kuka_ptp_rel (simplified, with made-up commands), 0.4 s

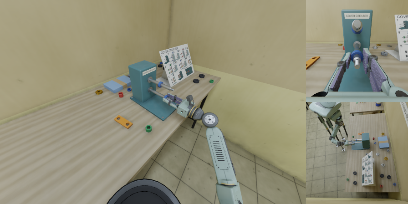R joints 107 51 -72 117 118 -49 131, 693 -200 96, 81 58 0, 58 -81 0, 32. Torso joints 587. Base. Head -12 40. Camera 239 -17 476, 75 -15 -64, -20 -98 0

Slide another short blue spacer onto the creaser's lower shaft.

PTP_REL {A1 -1.31, A2 0.35, A3 -0.05, A4 -0.07, A5 -0.84, A6 1.17, A7 0.68}
GRIP(22.3)
